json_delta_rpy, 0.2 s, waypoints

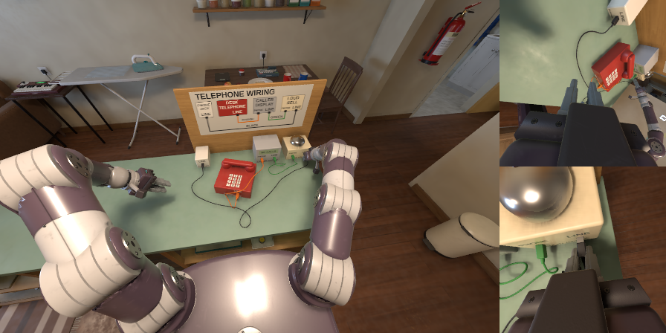R 653 -440 37, 57 0 -82, 0 -100 0, 14. L 450 286 188, 28 -50 -82, 41 -71 57, 22. Base. Camera 19 -11 775, 64 -9 -77, -14 -99 0

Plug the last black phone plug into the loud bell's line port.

{"right": {"position": {"x": 9.5, "y": 0.1, "z": 0.4}, "rotation": {"roll": -0.1, "pitch": -0.2, "yaw": 0.1}, "grip": 0.00}, "left": {"position": {"x": 0.4, "y": 0.0, "z": -0.2}, "rotation": {"roll": 0.0, "pitch": 0.0, "yaw": 0.1}}, "base": {"forward": 0.0, "left": 0.1, "turn_left": 0.0}}
